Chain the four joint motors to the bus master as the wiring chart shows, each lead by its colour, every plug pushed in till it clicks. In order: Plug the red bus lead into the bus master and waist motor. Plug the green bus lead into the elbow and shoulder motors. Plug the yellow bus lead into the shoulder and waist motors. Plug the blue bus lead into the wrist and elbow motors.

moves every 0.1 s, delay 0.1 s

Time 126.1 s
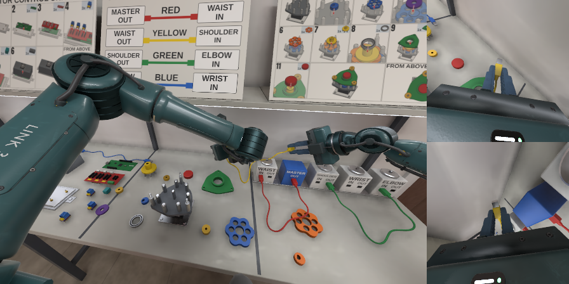C533 R574577358454559567532581450014e628549254 L509575356478559578593488536014e451514312

R516501461499487485500 L542501475494512501500e524498495
R515505464497487485500 L538502479494511501500
R514507468495488485500 L534503481494511501500
R514509472494489485500 L530506484493510501500
R514511475493490485500 L529507486493509501500
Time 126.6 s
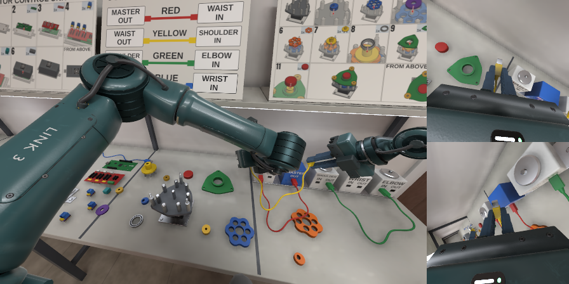C533 R581579339458573554562567458014e632547240 L529577344492566575598493517014e463514310

R513513479492490485500 L526508488494509502500
R512515482491490485500 L523509489494509502500
R510516485491490485500 L520511491494508501500
R510516488491490486500 L519513492494507501500
R509517491490490486500 L517516493494507501500
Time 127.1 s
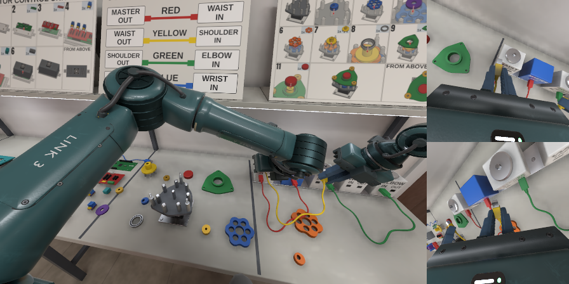C533 R587586329472589536584541464014e633546240 L541582338501574567600497502014e470518310

R509517494489490486500 L515517495494507501500
R508517497489490487500 L513520497494507501500
R507518499489490487500 L512521497494507501500
R506518501490491488500 L510522498495506502500
R505515504491492489500 L508521499495506501500
